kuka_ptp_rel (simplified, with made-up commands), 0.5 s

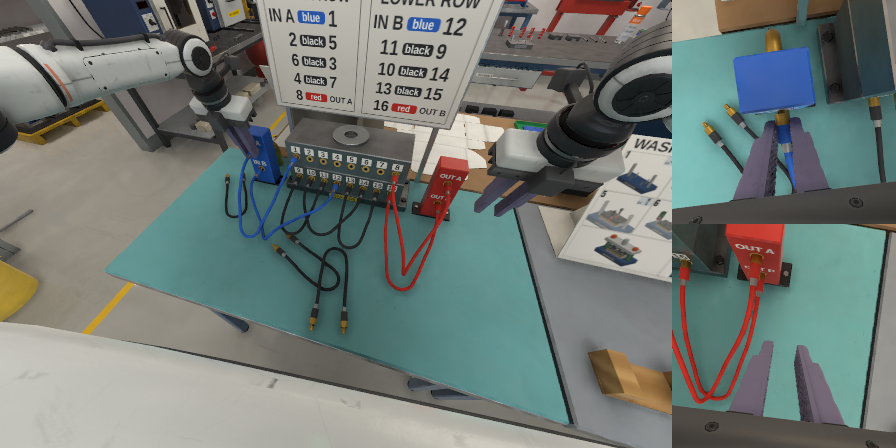R joints 88 51 -75 114 79 -96 67, 482 -228 1049, 29 -3 -96, -11 -99 0, 25. L joints 100 43 -108 64 98 -68 14, 648 350 993, 29 -3 -96, -11 -99 0, 15. Torso joints 405. Base. Head 10 52. Camera 142 13 1367, 61 11 -79, 17 -98 0

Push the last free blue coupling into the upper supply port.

R: PTP_REL {A1 0.00, A2 0.05, A3 0.01, A4 0.04, A5 0.01, A6 0.01, A7 0.00}
L: PTP_REL {A1 -0.23, A2 -0.71, A3 0.21, A4 -1.12, A5 0.17, A6 -0.11, A7 -0.41}
L: GRIP(0.0)
